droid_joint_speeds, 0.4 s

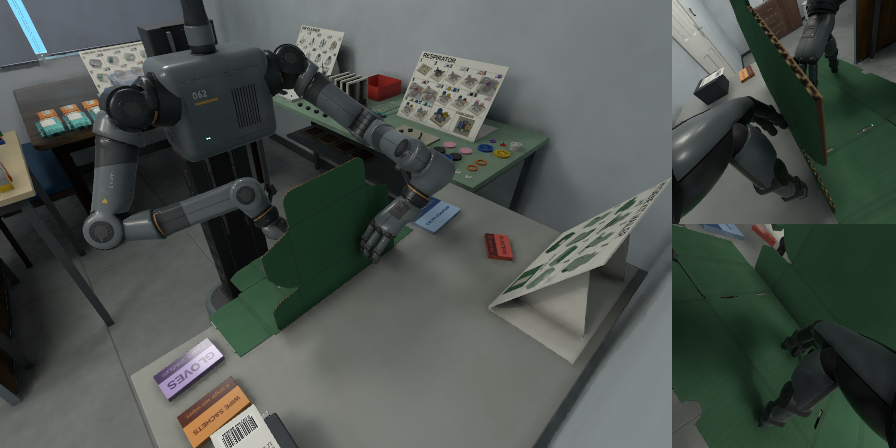R joints 11 36 -55 128 4 -73 43, 426 -30 818, 2 0 -100, 90 43 2, 91, tips 17 -7 123, 29 101 125, 6 101 125, -17 101 121. L joints 41 35 -27 83 86 -92 -49, 566 129 874, -19 0 -98, -1 100 0, 79, tips 17 1 123, 28 -94 125, 6 -95 124, -17 -95 121. Torso joints 638. Base. Camera 1012 -361 1458, -62 48 -62, 64 77 -4

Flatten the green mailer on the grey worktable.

[0.00, 0.00, 0.00, 0.00, 0.00, 0.00, 0.00, 0.04, 0.000, -0.003, 0.000, 0.000, 0.000, 0.000, 0.000, 0.000, 0.000, 0.000, 0.000, 0.000, 0.19, 0.00, 0.04, -0.52, 0.07, -0.12, -0.22, 0.17, 0.000, 0.000, 0.000, 0.000, 0.000, 0.000, 0.000, 0.000, 0.000, 0.000, 0.000, 0.000, 0.000, 0.000, 0.000, 0.000]
